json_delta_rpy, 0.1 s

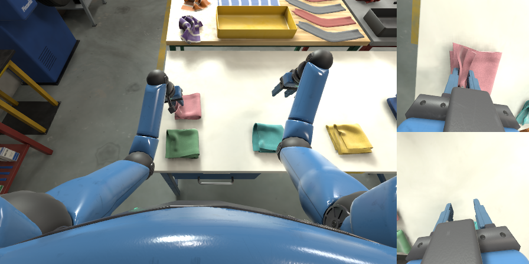R 633 -371 911, 22 14 -97, 1 -99 -14, 50. L 632 96 839, 25 -24 -94, 1 -97 25, 23. Base. Head 0 62. Camera 95 0 1543, 47 0 -88, 0 -100 0

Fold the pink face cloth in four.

{"left": {"position": {"x": 1.6, "y": 5.4, "z": 0.5}, "rotation": {"roll": 2.6, "pitch": 0.6, "yaw": 0.2}, "grip": 0.30}}
